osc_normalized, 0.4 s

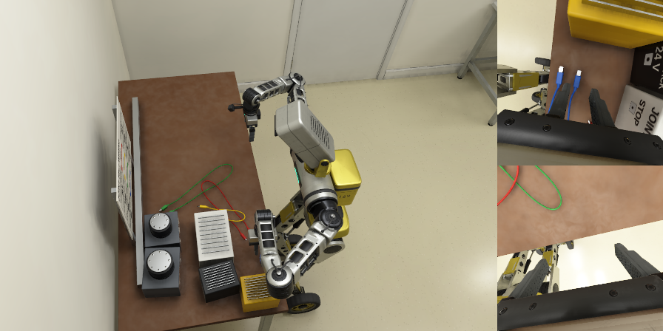R 238 -365 207, 0 0 -100, 2 -100 0, 110. L 268 186 88, 0 21 -98, 100 -4 0, 32. Base. Camera 508 894 1704, -13 -57 -81, -99 16 5

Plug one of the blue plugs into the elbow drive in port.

[-0.011, -0.042, -0.032, 0.000, 0.000, 0.000, -1.00, -0.035, -0.036, -0.052, 0.008, 0.000, 0.070, 0.41, 0.000, 0.000, 0.000]
